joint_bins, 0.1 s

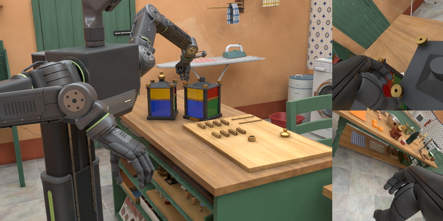R joints 111 96 -106 128 -97 59 -166, 416 -343 227, 0 0 -100, 94 34 0, 40, tips 13 13 104, 18 66 105, 3 66 106, -10 66 102, -23 68 92. L joints 37 132 -94 81 94 -55 99, -31 773 216, 0 0 -100, 77 -63 0, 33, tips 13 -16 104, 20 -61 105, 5 -62 105, -8 -34 50, -18 -34 45. Torso joints 786. Base. Camera 848 -928 572, -49 83 -26, 87 50 -3

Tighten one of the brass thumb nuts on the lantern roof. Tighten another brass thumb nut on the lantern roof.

128 128 128 128 128 128 128 128 128 128 128 128 128 128 128 128 128 128 128 128 128 128 128 131 131 126 131 125 136 118 106 128 128 128 128 128 128 128 128 128 128 128 128 128 128 128 128 128 128 128
